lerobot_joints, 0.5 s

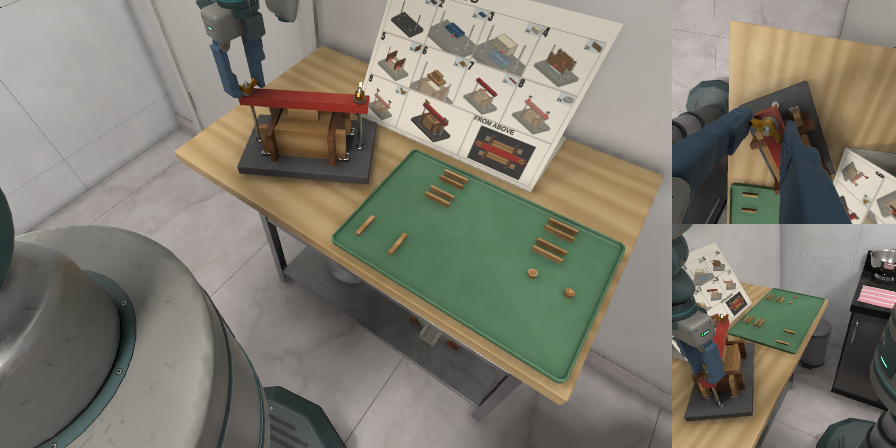R joints -16 49 95 0 35 127, 593 161 963, 0 0 -100, 93 -36 0, 40. Torso joints 334. Camera 47 -293 1412, 53 29 -80, 43 -90 -5
{"j1.pos": -15.9, "j2.pos": 49.2, "j3.pos": 95.4, "j4.pos": 0.3, "j5.pos": 35.4, "j6.pos": 126.7, "grip.pos": 45, "t1.pos": 333.7}

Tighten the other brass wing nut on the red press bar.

{"j1.pos": -16.0, "j2.pos": 49.0, "j3.pos": 95.5, "j4.pos": 0.3, "j5.pos": 35.4, "j6.pos": 127.3, "grip.pos": 56, "t1.pos": 333.7}
